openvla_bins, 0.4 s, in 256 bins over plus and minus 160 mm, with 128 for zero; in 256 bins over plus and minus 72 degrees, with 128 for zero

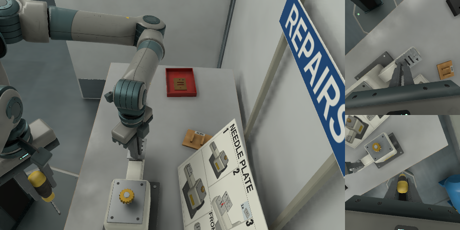R -285 160 613, -4 66 75, -65 55 -52, 29. L -116 120 884, -4 66 75, 53 -63 58, 8. Base. Camera 870, 4 -66 -75

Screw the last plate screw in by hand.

128 128 128 128 128 128 0 128 128 128 126 165 170 0 128 128 128
